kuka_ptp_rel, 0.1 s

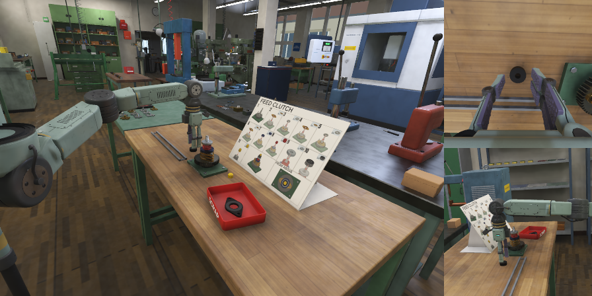R joints -60 103 94 56 77 94 -1, 784 351 904, 0 0 -100, 9 -100 0, 50. Torso joints 618. Base. Camera 406 -575 1304, 46 80 -39, 87 -49 4

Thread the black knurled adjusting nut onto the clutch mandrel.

PTP_REL {A1 -0.18, A2 -0.40, A3 0.18, A4 0.47, A5 0.22, A6 -0.48, A7 -0.23}
GRIP(48.4)
